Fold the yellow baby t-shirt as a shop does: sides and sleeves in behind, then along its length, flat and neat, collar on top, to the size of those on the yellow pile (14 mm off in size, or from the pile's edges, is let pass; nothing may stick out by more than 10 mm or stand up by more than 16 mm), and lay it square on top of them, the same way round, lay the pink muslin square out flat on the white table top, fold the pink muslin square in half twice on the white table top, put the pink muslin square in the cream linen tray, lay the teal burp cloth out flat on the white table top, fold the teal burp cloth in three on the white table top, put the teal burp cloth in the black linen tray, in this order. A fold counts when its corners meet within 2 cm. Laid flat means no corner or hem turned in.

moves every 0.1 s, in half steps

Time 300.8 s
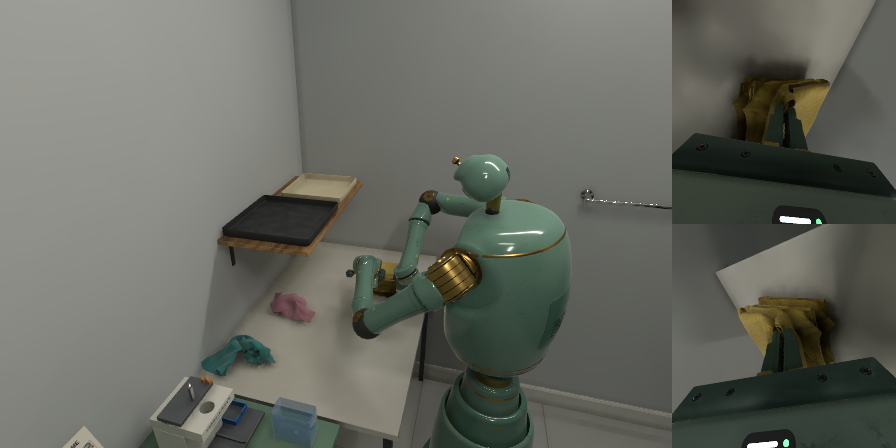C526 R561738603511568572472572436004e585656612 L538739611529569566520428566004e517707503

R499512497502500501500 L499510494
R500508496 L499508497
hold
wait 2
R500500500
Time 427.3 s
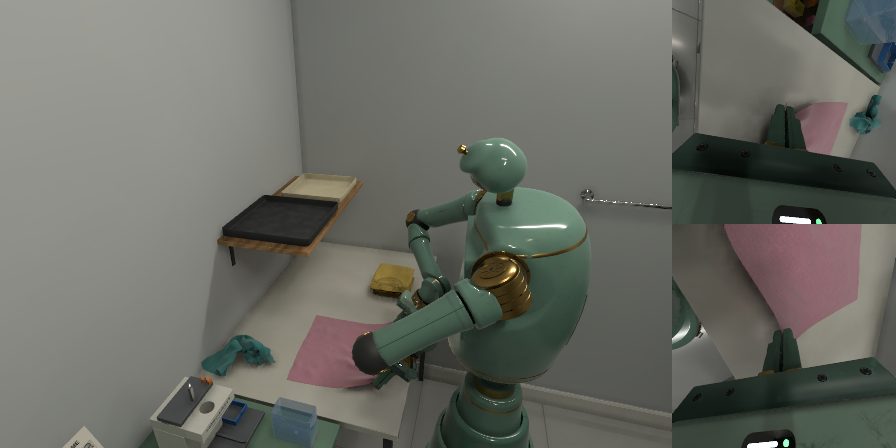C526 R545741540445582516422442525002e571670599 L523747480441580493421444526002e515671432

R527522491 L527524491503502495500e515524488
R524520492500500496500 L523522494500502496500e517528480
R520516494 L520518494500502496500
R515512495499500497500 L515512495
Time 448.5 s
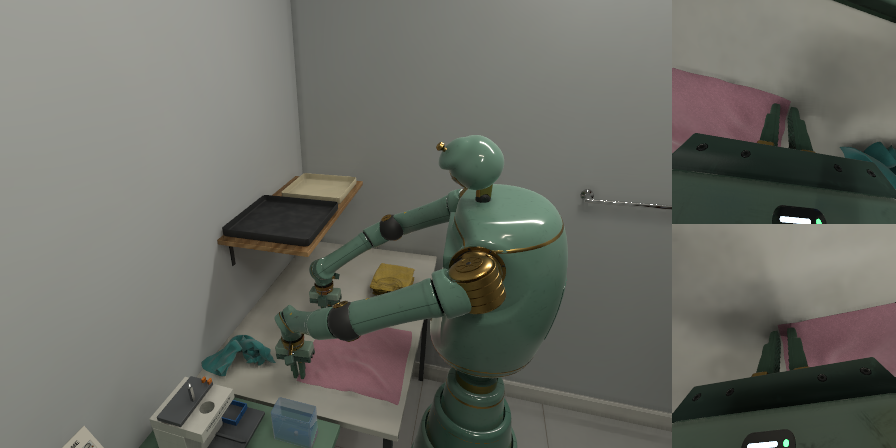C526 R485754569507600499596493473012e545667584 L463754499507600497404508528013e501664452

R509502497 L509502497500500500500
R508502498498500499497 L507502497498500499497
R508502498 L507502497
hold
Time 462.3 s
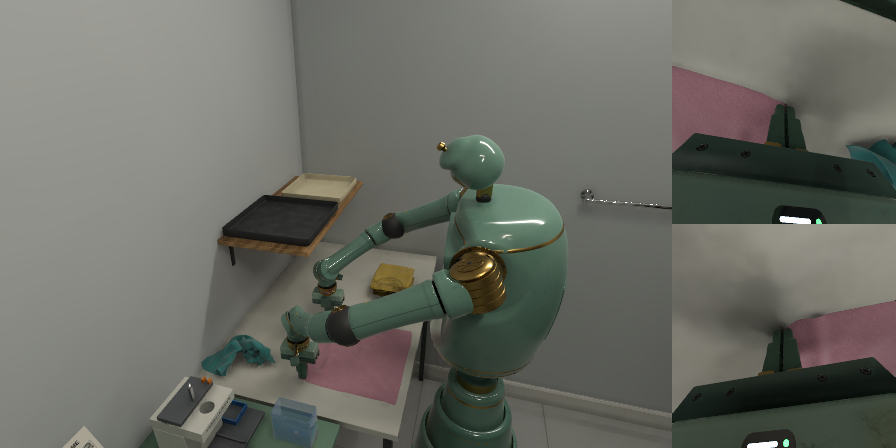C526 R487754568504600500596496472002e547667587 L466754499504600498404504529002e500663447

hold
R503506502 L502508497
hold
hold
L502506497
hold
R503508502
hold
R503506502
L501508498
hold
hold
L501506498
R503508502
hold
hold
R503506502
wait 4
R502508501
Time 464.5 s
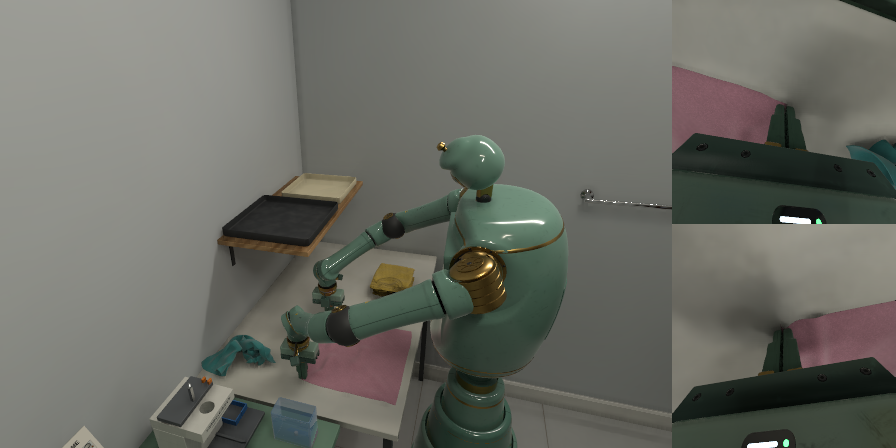C526 R487754568504600500596496472002e547667587 L466754499504600498404504529002e500663448

hold
hold
R503506502 L501508498
hold
hold
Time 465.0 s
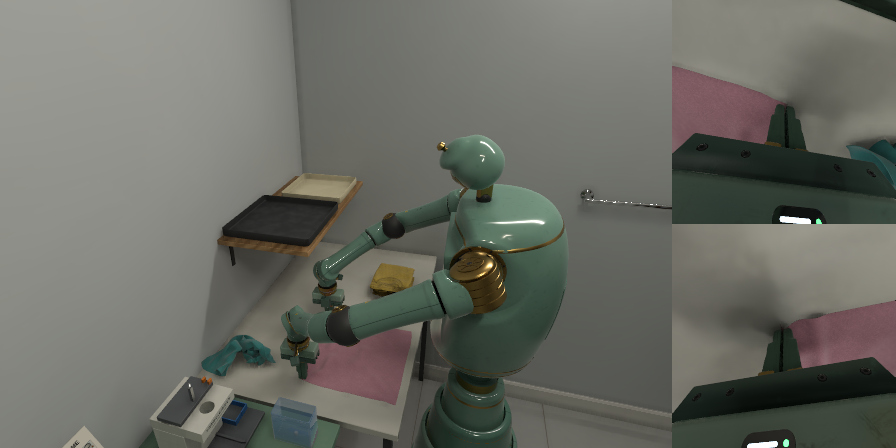C526 R487754568504600500596496472002e547667587 L466754499504600498404504529002e500663448

L501506498
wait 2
R504502500502498501500 L504502498
R507498500502498504500 L508496495501500503500
R507490500502500504500 L509490497
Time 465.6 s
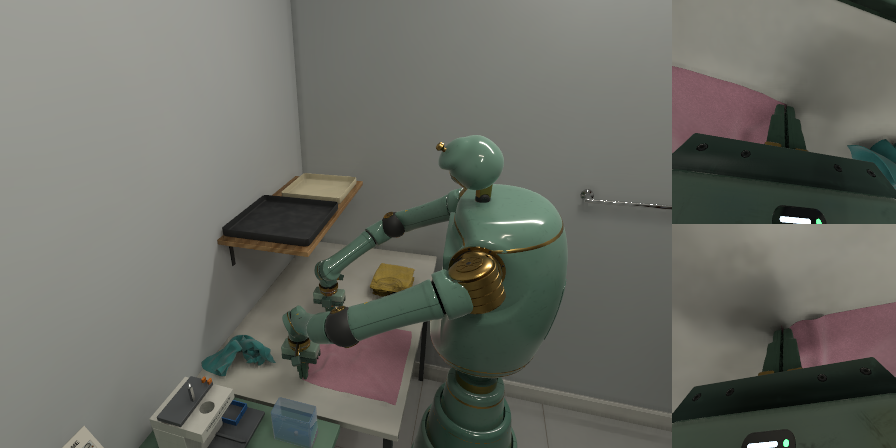C526 R487754568503600500596497473002e547667589 L467754498503600498404504529002e500663446

R508484498502500504500 L509484497502500504500
R510480499502500504500 L510482495501500506500
R513480499502500504500 L510480495501500506500
R514478497501500506500 L515478495501500506500
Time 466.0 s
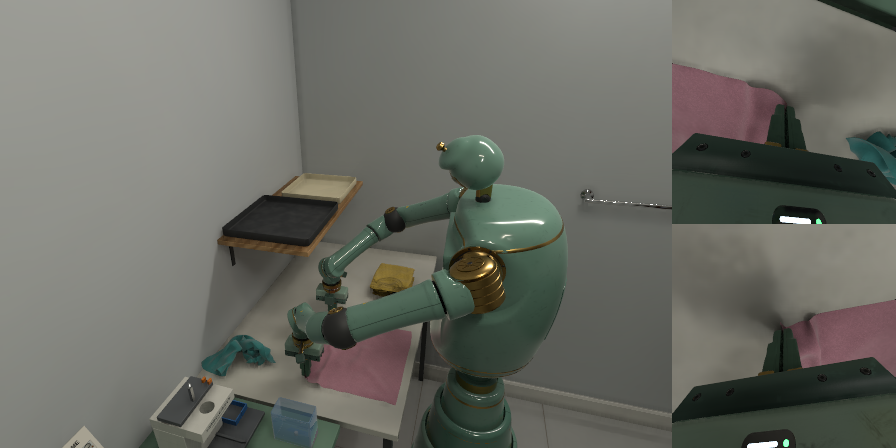C526 R489750567499600502596501473002e549664594 L469750498499600499404499529002e498660441

R517476496501500506500 L518476495501500506500
R522472492503500507500 L522472492501500506500
R524470492503500507500 L523470491501500506500
R526468493503500507500 L525470490503500507500
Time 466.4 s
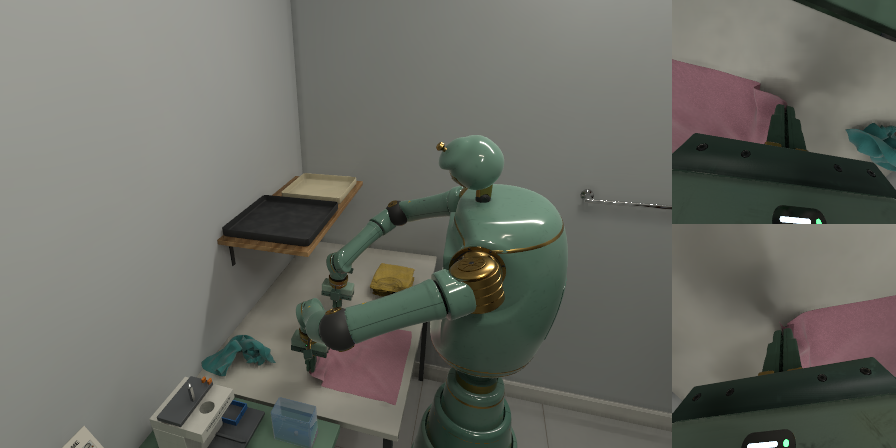C526 R494744566494600504596507473002e552661601 L474744496494600501404494529002e497655435

R527468491503500507500 L527468491503500507500
R527470491501500506500 L525468490501500506500
R527472491501500506500 L525470490501500506500
R529472492502500504500 L527472491501500506500
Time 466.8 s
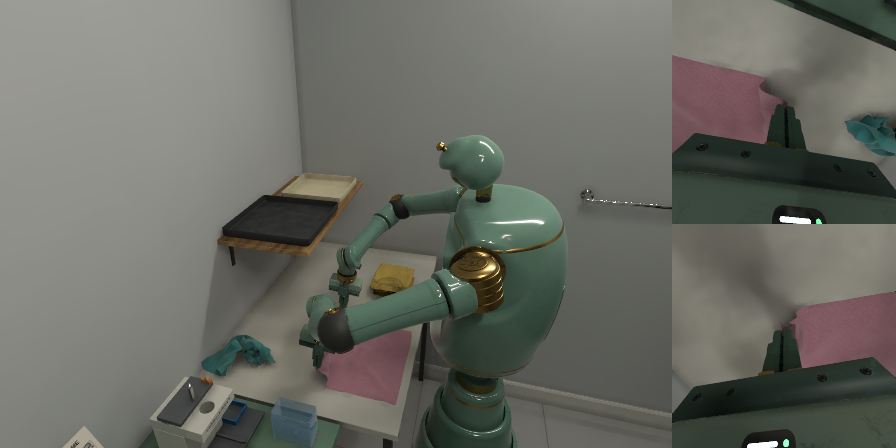C526 R500737564489599505595512473002e555657607 L479737494489599503405489528002e496651428

R529470492502500504500 L528472490501500506500
R530470491501500506500 L528472490501500506500
R532472492501500506500 L530470491501500506500
R532472492502500504500 L531470489501500506500e498476484
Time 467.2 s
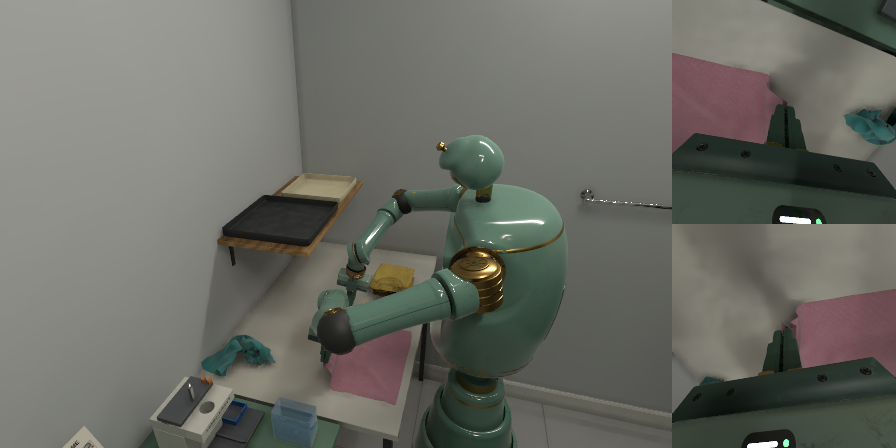C526 R506731562485599506595516473002e558654611 L485731492485599504405484528002e496647424

R530472491502500504500 L531472489
R527472491502500504500 L528474490501500503500
R524474492502500504500 L524478492501500503500
R520480494 L522482492501500503500
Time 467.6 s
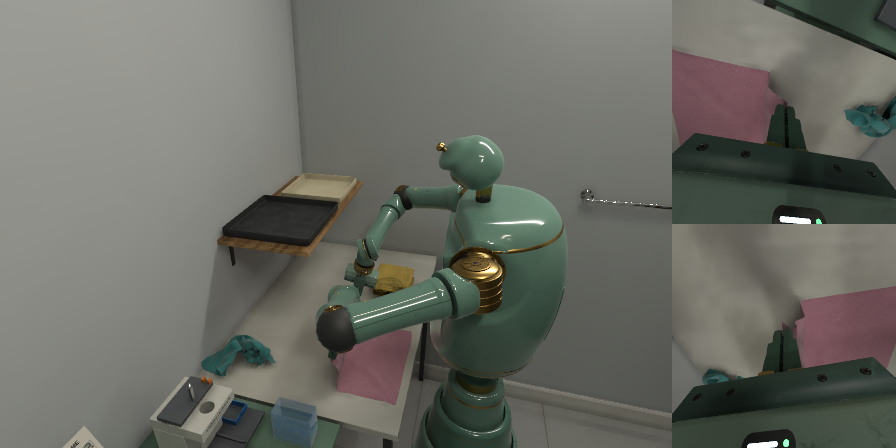C526 R511725560481598507594520473002e560651614 L491726490482598505406482528002e496643420

R517486496502500501500 L516486494501500503500
L509492497
R503498499
hold
hold
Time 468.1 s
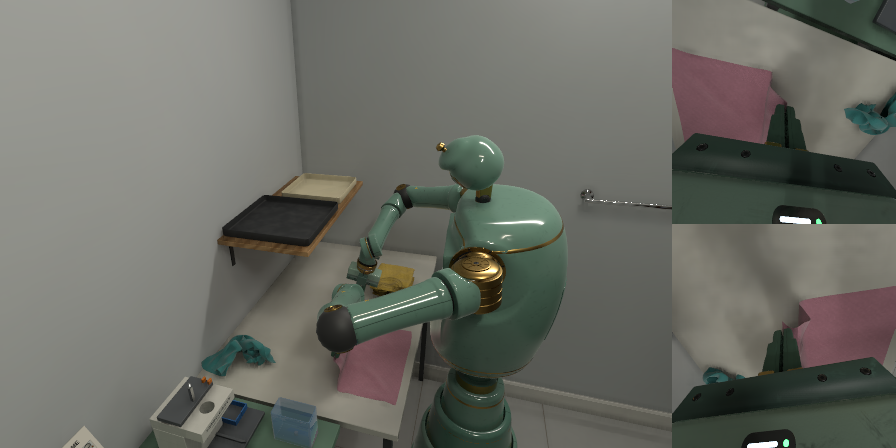C526 R513724560481598508594520473002e561650614 L493725490481598505406481528002e497642419

hold
B498500500
B488500500
B475500500
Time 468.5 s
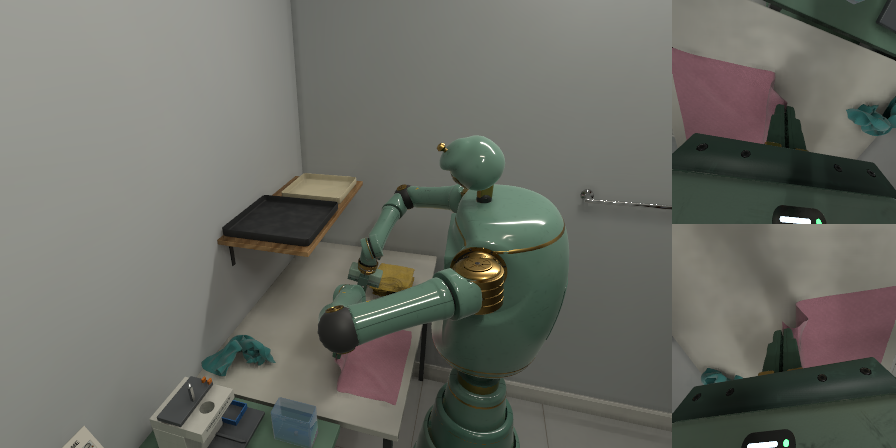C526 R514725559482598508594520473002e562650614 L494725489482598505406481528002e499642419

R508496498 B467501499
B471501499
B484500500
hold
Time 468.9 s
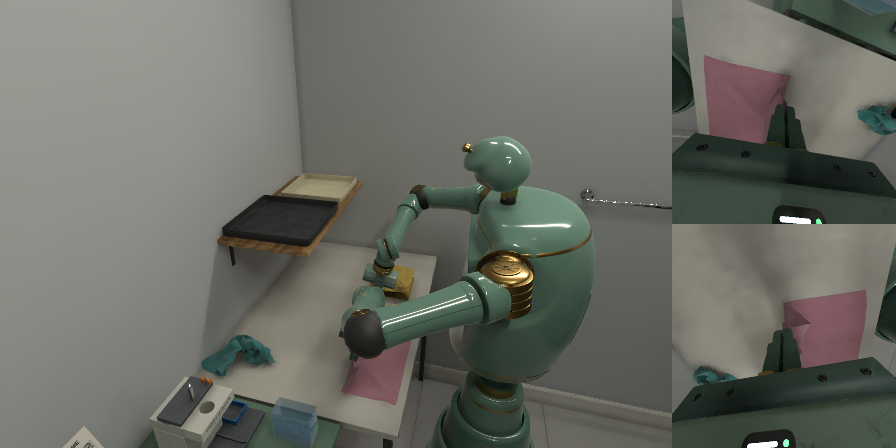C526 R526724555481598508594521473002e573650610 L506724485481598505406480528002e509642415

hold
hold
hold
hold
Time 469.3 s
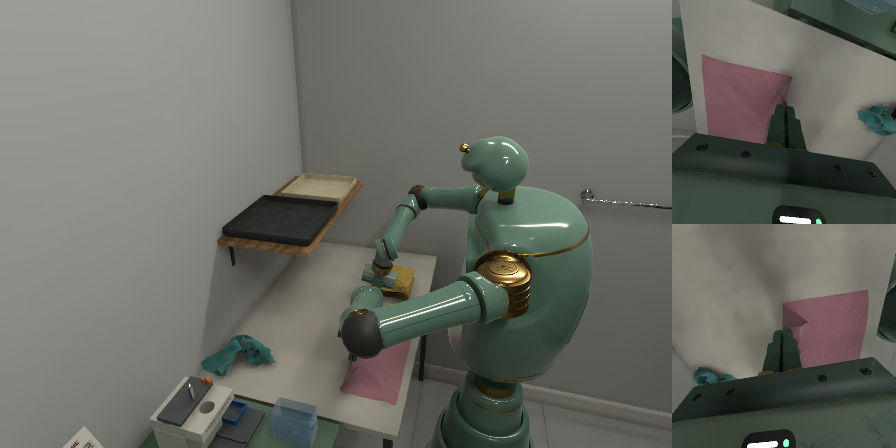C526 R526724555481598508594520473002e573650610 L505724486481598505406481528002e509642415

hold
hold
hold
hold
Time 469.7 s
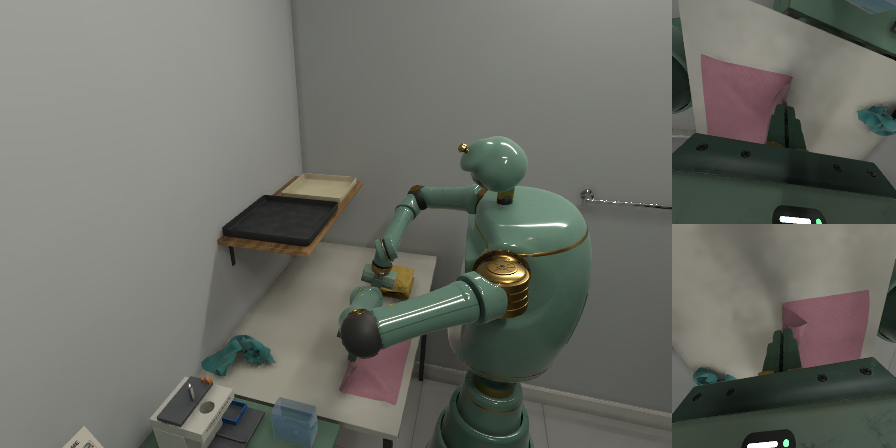C526 R525724555481598508594520473002e573650610 L505725486481598505406481528002e509642415

hold
hold
hold
hold
hold
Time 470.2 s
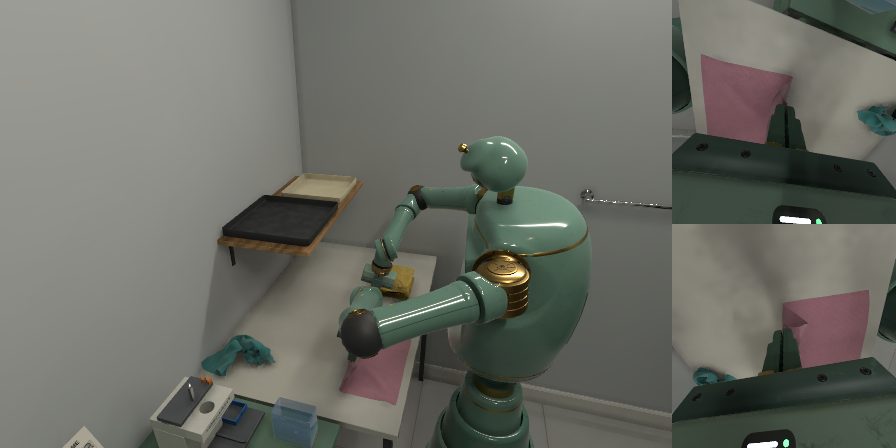C526 R525724556481598508594520473002e573650610 L505725486481598505406481528002e509642415

hold
hold
R507504497501500503500 L508504498501500503500
R516508494501500506500 L516508494501500506500
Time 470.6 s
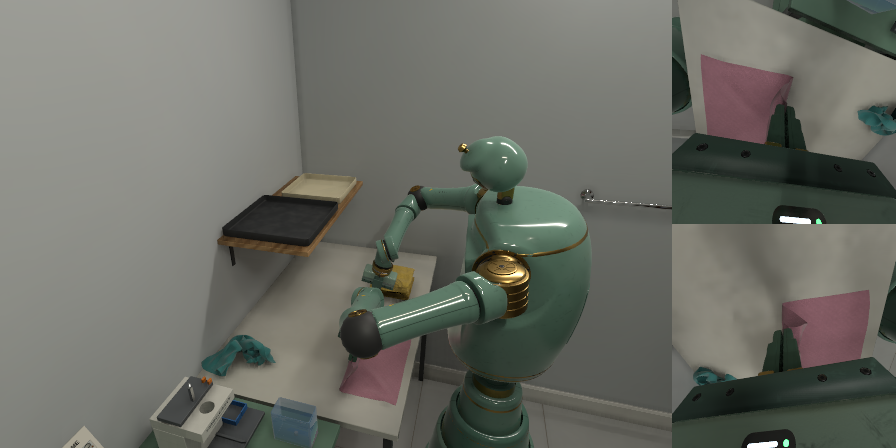C526 R526725555480598508594521473002e573651610 L506725486480598506406480528002e509642415

R524512492503500507500 L523510491503500507500
R526514493503500507500 L524512492502500508500
R527514491502500508500 L527516491502500508500
R528516490502500508500 L530516491503500509500
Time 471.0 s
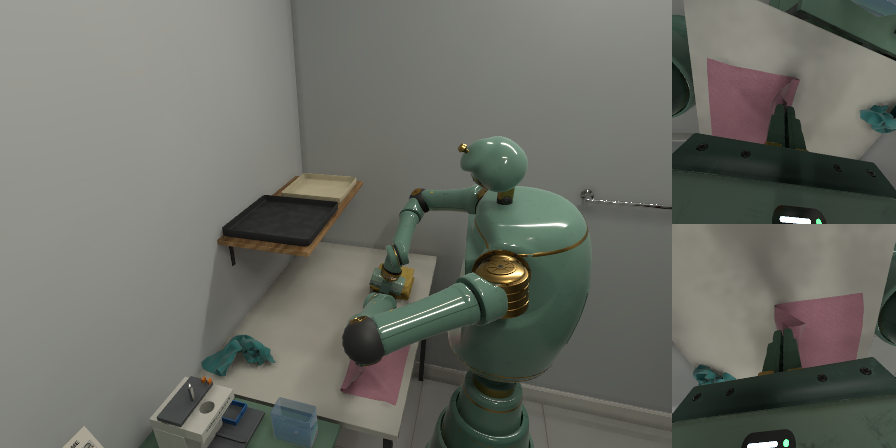C526 R531728553475596510593527474002e575654611 L511728484475596507408474528002e510645414

R530518491503500509500 L531516489503500509500
R529520488503500509500 L531518489503500509500
R528520490503500509500 L530518491502500508500
R527518491502500508500 L527518491502500508500
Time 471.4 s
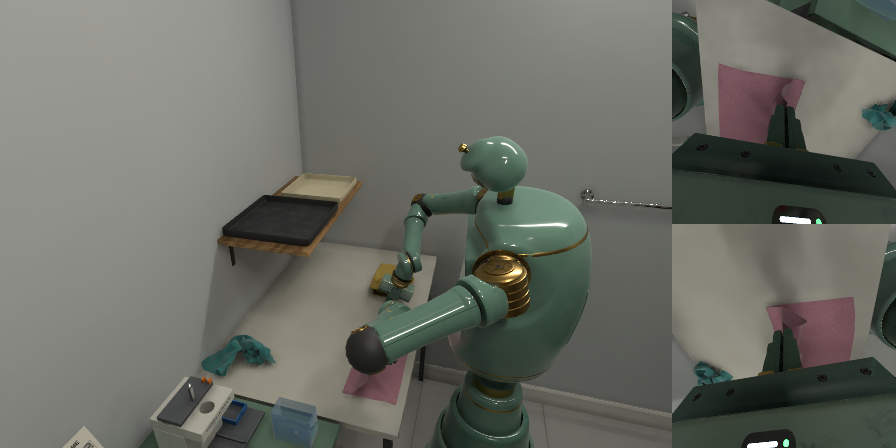C526 R537732551469594512591533474002e577658610 L517732482469595509409468527002e511651413

R526518493502500508500 L524518492502500508500
R526520493503500507500 L527520491502500508500
R524520492503500507500 L527520491502500508500
R524520492503500507500 L524520492503500507500
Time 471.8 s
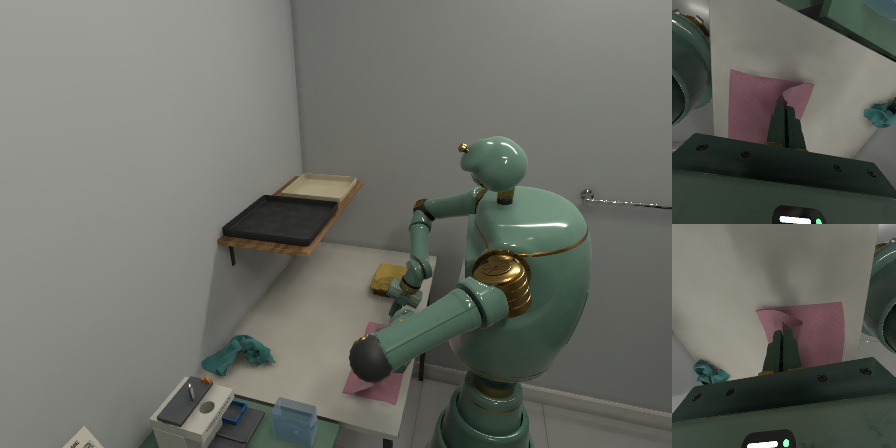C526 R543736549463592513589539475002e579663610 L523737480463592511412461526002e513657413

R524522492503500507500 L524522492503500507500
R523522491503500507500 L524522492502500508500
R522522492503500507500 L524522492
R522522492501500506500 L522522492501500506500
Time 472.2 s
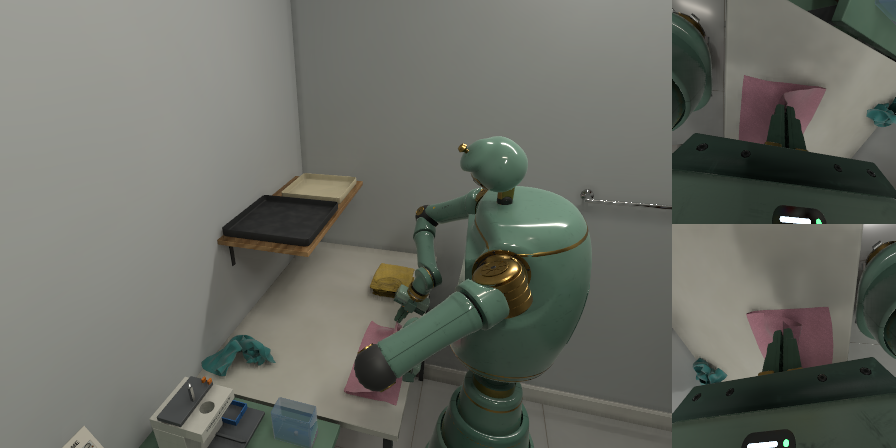C526 R547741548459590515587543476002e581669608 L527741479459591512413458526002e515663413

R520520494501500506500 L519522493503500507500e508522505
R520518494501500506500 L519520493501500506500
R518518495501500506500 L518518495501500506500
R517518496 L516516494
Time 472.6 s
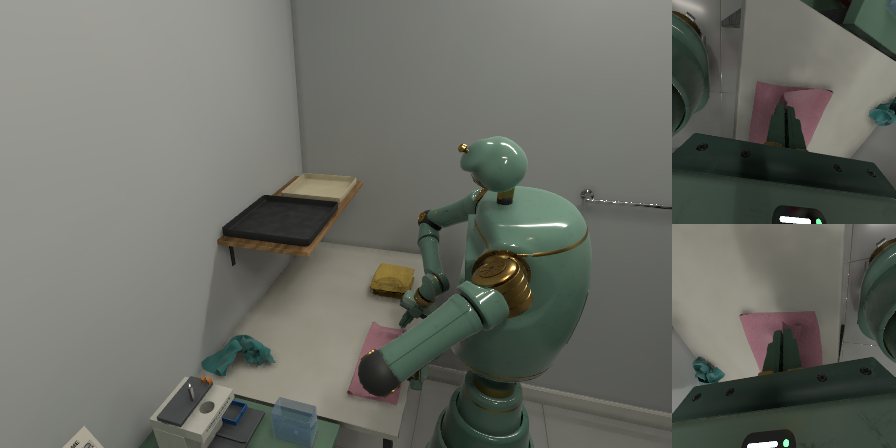C526 R551745546456588516585547476002e584673606 L532746477455588513415453525002e517668414

R517518496502500504500 L516516494502500504500
R515516495 L515516495
R512514496501500503500e500508493 L512514496501500503500
R508510498 L509510497
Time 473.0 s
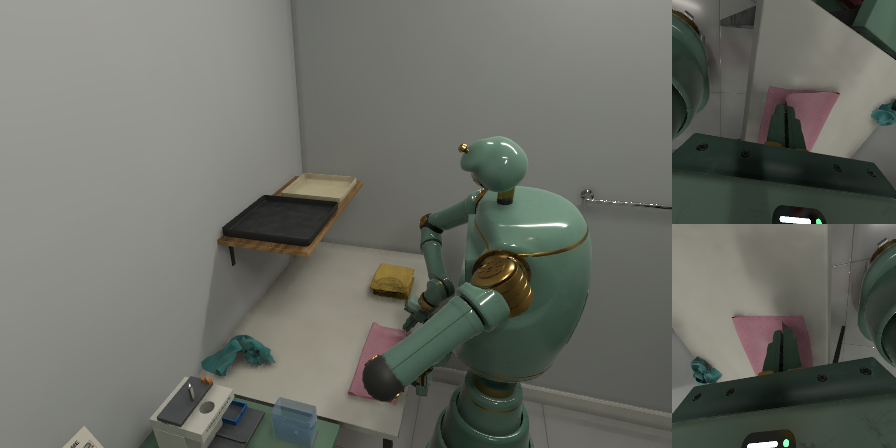C526 R554749546454587516584549476002e585676605 L534749476454588514416452525002e520671414

hold
R503502499
hold
hold
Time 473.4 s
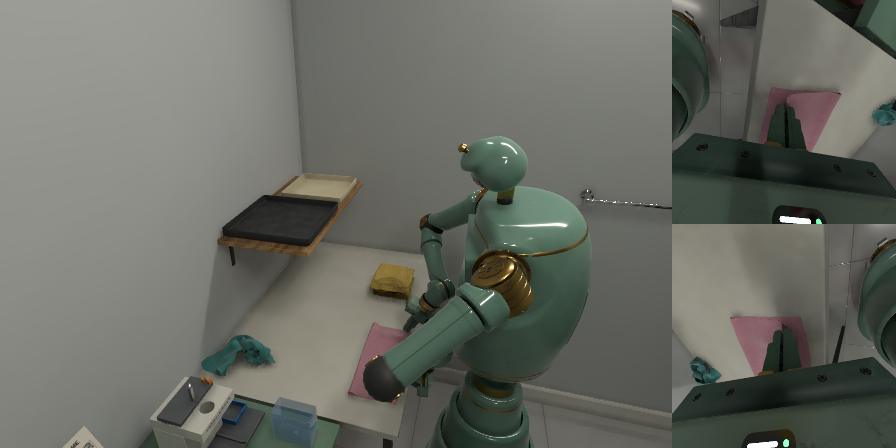C526 R554749545454587516584549476002e585677605 L535749476453587514416451525002e520672415

R493490503 L493492500
R486480503501500498500 L486484503498500499500
R482474505499500497500 L480476506499500497500
R480472506498500496500 L475474505498500496500
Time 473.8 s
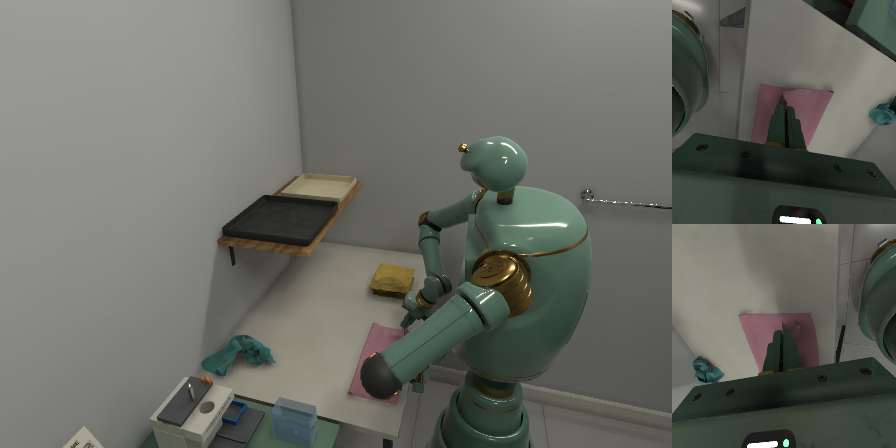C526 R551745546455588516585548476002e584674606 L531746477455588514416453525002e518669414

R477470506499500494500 L472470506498500496500
R474468507 L471468508499498494500
R473466509499500494500 L468468508e481460500
R473466509 L470468509498500496500
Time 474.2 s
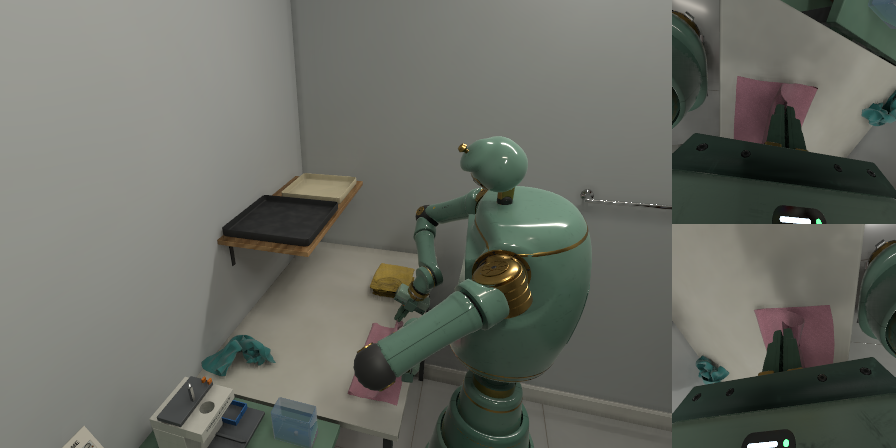C526 R547739548458589515586545476002e582669608 L526740478457590513414455525002e515662413

R470468509499502494500 L469468511498500496500
R470468509499500494500 L469468511499500494500
R467466510499500494500 L466466512499500494500
R466464509499500494500 L465464510499500494500
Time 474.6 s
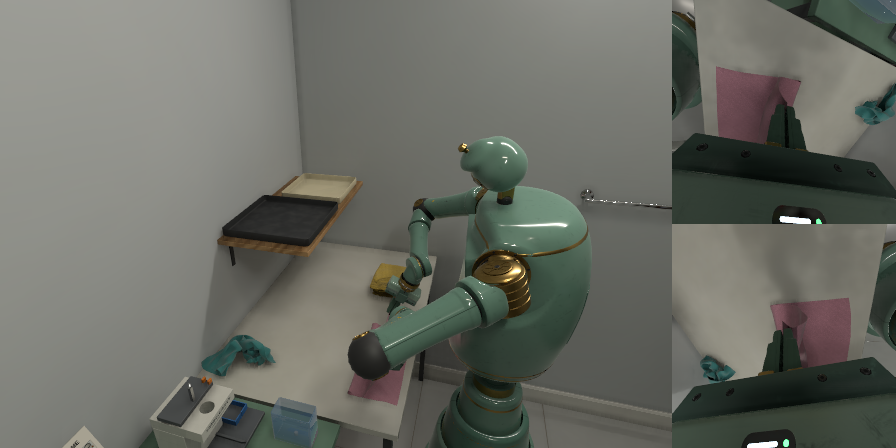C526 R539731550462591514588540475002e579663610 L518732481461591512412460526002e512654413

R464464512499500494500e484462506 L465464510497500493500
R464466512499500494500 L465464510497500493500
R464466512498500496500 L464466512498500496500
R464468512498500496500 L464470512498500496500
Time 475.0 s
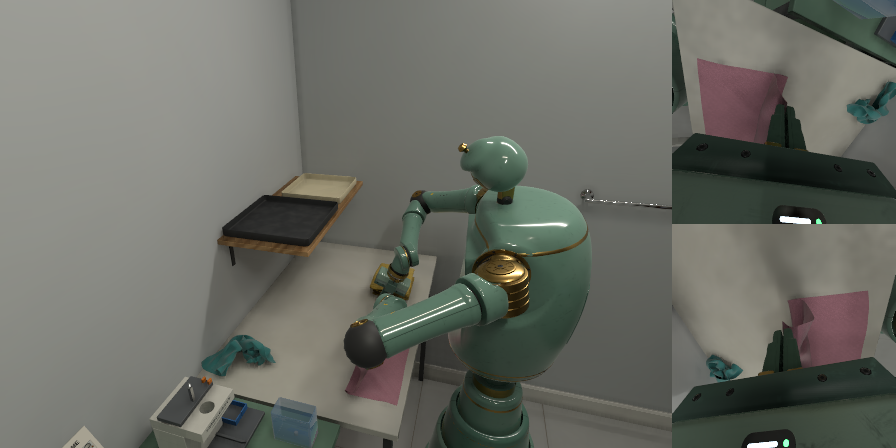C526 R531724552465593513590537475002e576655611 L510725484465593510411464527002e510646413

R464472512499500494500 L465474510499500494500
R465478513499500494500 L465478510499500494500
R461482513498500496500 L462482511
R460484514 L461484513499500497500
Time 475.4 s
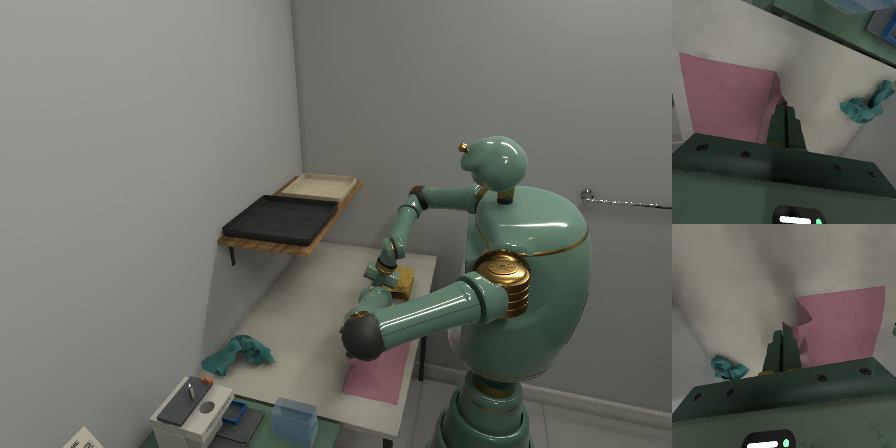C526 R523720555469594511591533474002e574651611 L502721486468594509410467527002e509642413

R458486513499500497500 L460486514499500497500
R462490511 L462488511
R470492509499500497500 L470490509499500497500
R481494507 L480492506
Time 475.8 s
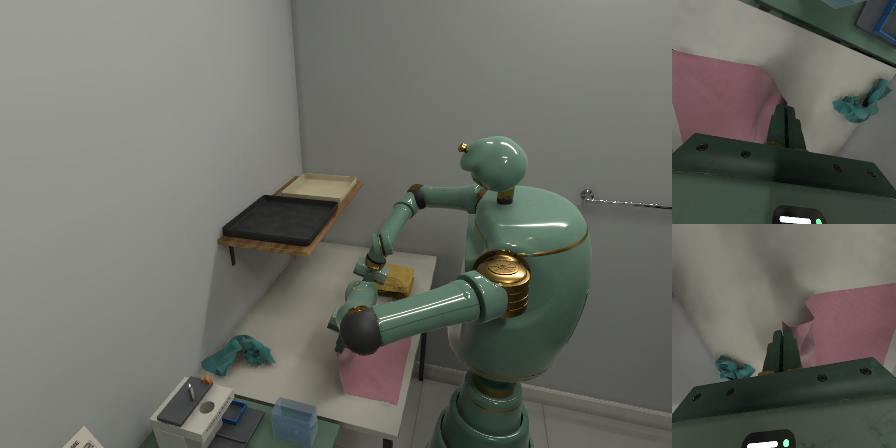C526 R515718558471595511591531474002e572649610 L495718489470595509409469527002e509640415

R492498505 L492498502
R502506501501500503500 L503506499501500503500
R509512497502500504500 L509514497501500506500
R513516494502500504500 L512516496
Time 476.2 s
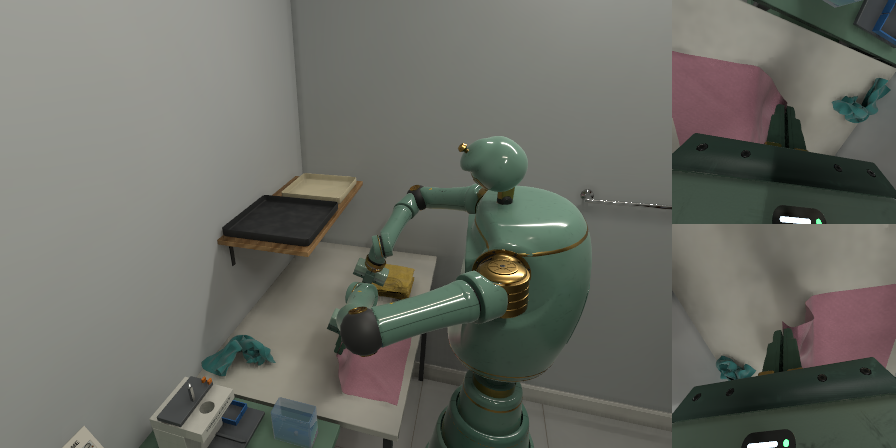C526 R516720557469594512591533475002e572650610 L495720488468594509409467527002e509641415

R516520494501500506500 L516520494501500506500
R519524496501500506500 L519522493501500506500
R520524494501500506500 L519522493501500506500
R520522494501500506500 L519522493502500504500
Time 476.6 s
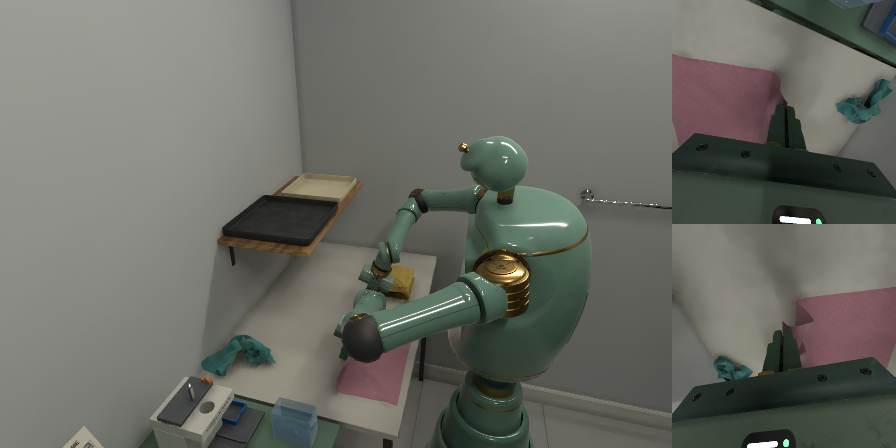C526 R520725556465593512590537475002e574653610 L499725487465593510411464527002e509644415

R520522494501500506500 L519522493501500506500
R520522494502500504500 L519522493501500506500
R520522494504500505500 L520522494501500506500e502516501
R522522492503500507500 L523522494501500506500
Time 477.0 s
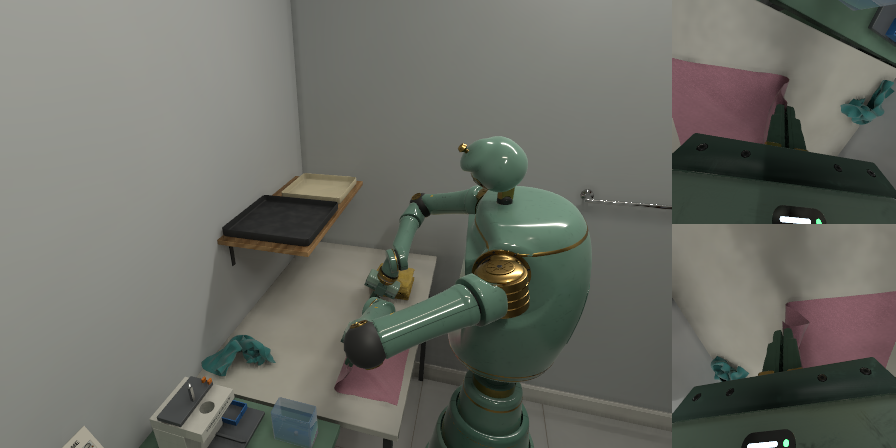C526 R524730555462591514588540476002e575658609 L503730486462592511412460526002e510648414

R523522494501500506500 L524524492503500507500
R524524492501500506500e507516497 L524524492503500507500
R524522492503500507500 L527524491501500506500
R524522492501500506500 L524522492501500506500
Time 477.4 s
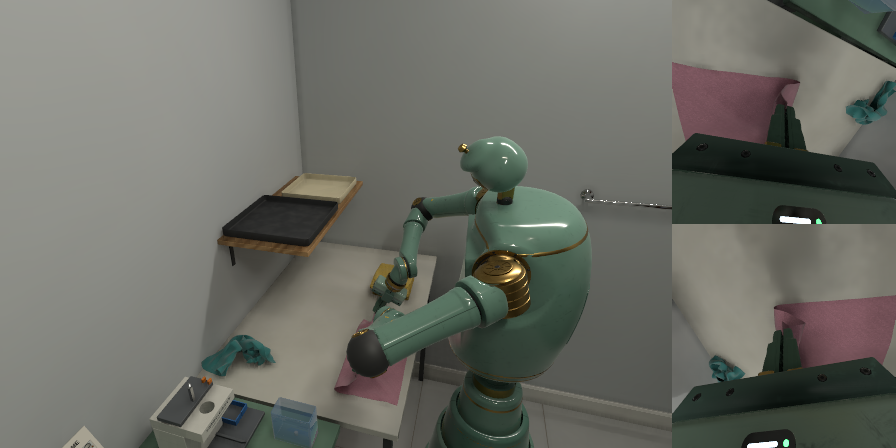C526 R529735553458589515586545476002e577662609 L508735484458590512414456526002e512654414

R526522493502500504500 L524522492
R526522493502500504500 L524522492502500504500
R525522490502500504500 L524522492501500506500
R527522491502500504500 L525522490
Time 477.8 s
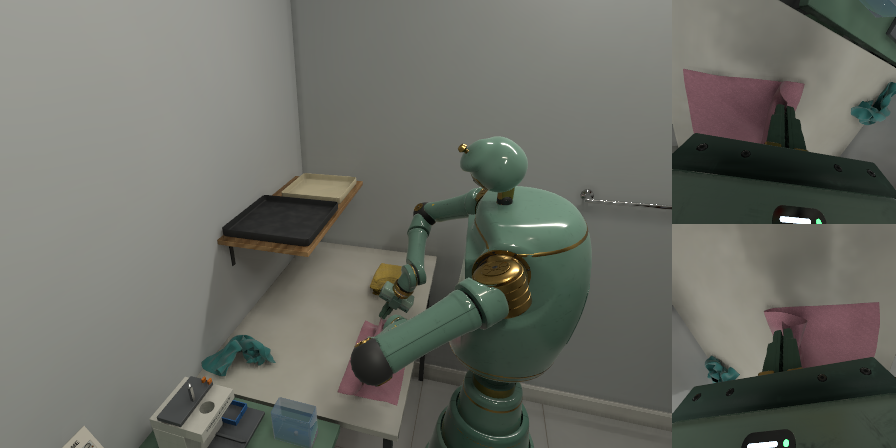C526 R534739551455588516585547477002e579666608 L513740482455588513415453525002e514659414

R526522493500500504500 L527522491501500503500
R526522493500500504500 L527522491502500504500
R526520493 L525520490
R525516490502500501500 L525518490501500503500e508516503
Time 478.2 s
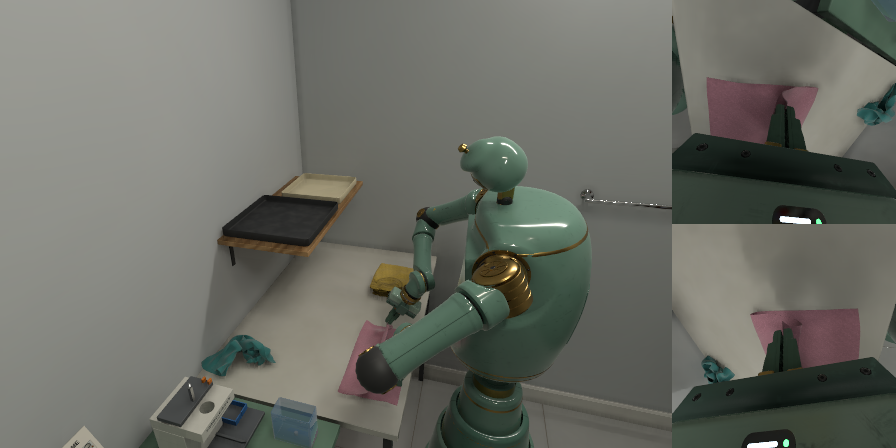C526 R540744550453587516584549477002e582671607 L519745481453587514416451524002e516664413

R527516491502500501500 L527516491
R529516492501500503500 L527516491501500503500
R530516491 L531516489
R530514491 L531514489
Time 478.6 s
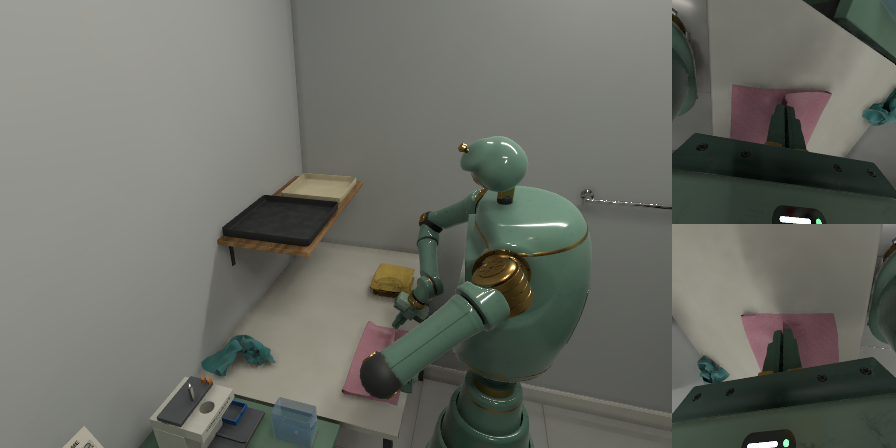C526 R546748548452586517583550477002e585675606 L525748479452587514417450524002e518668413

R530514491502500501500e507516493 L528514490
R527512491 L526512493501500503500
R522508492 L523508494
R516504494 L518506495
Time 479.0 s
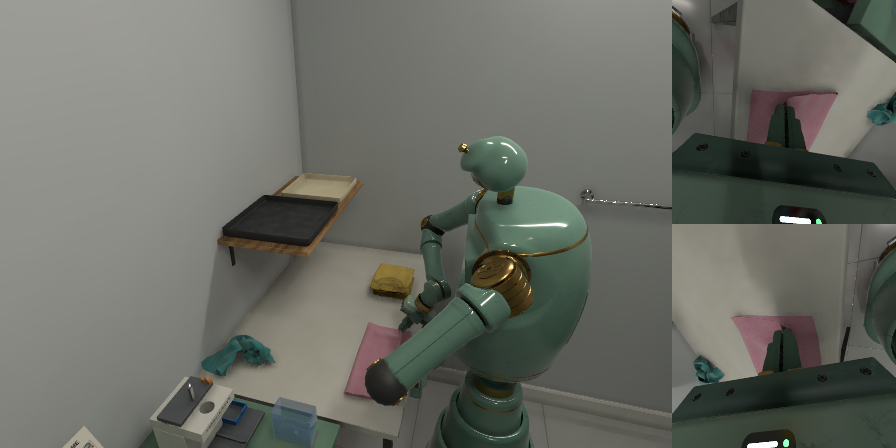C526 R550750546452586517583551477002e586678604 L530750477451586515418449524002e521672413

R511504498 L509504497
hold
hold
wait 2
R504500498501502503500
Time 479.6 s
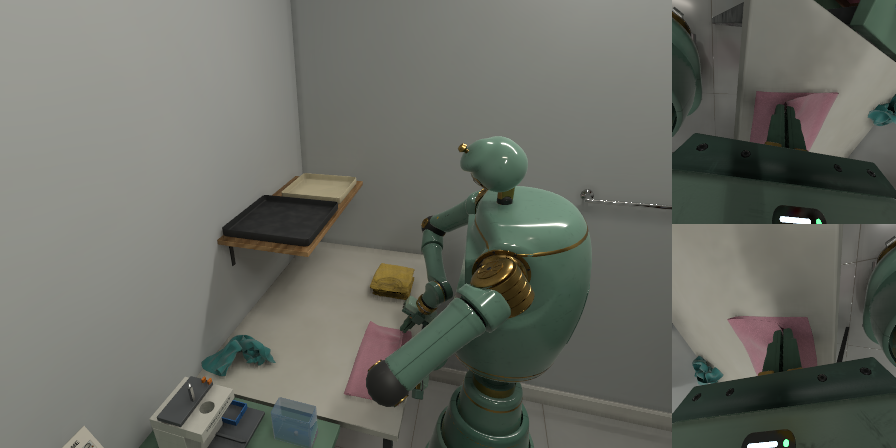C526 R552750546452586517583551477002e587678604 L531751477451586515418449524002e521673413

R508502498 L503500499
R511502498501500503500 L504500498501500503500
R515504495501500503500 L507500497
R518504495501500503500 L507500497501500503500
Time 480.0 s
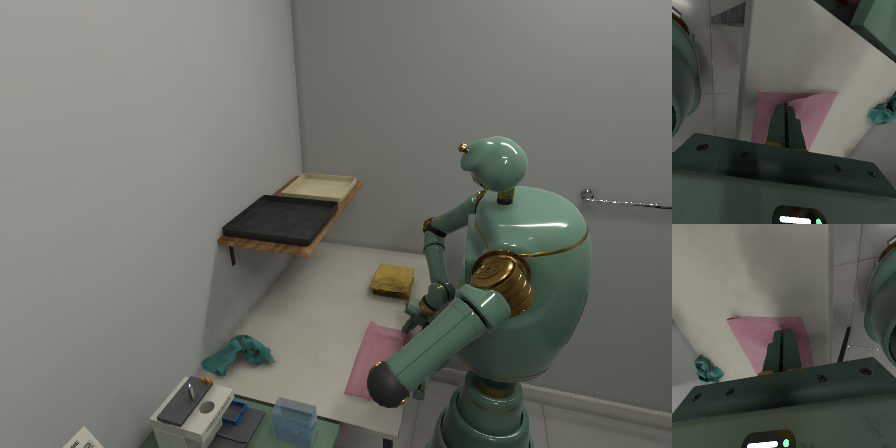C526 R554751545450585518582553477002e589680604 L532751477450585515418448524002e522674413

R517504496502500504500 L507500497501500503500
R517504499502500504500 L506500499501500503500
R516502498501500503500 L506500499501500503500
R513502499501500503500 L504500498501500503500
